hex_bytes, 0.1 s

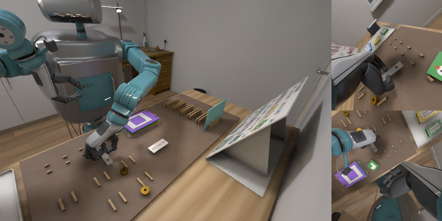R -292 219 475, 42 50 76, -28 87 -41, 12, tips 15 33 124, 21 61 125, 4 60 126. L -191 398 350, 0 100 0, 73 0 68, 6, tips 18 -31 107, 18 -61 108, 6 -45 63. Base. Camera 1230, 2 52 86, 100 -4 0

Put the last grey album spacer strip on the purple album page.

800800800800800800E0680080080080080080080080080081C84F7D2800800800FFF800800800800800800800800800800800800
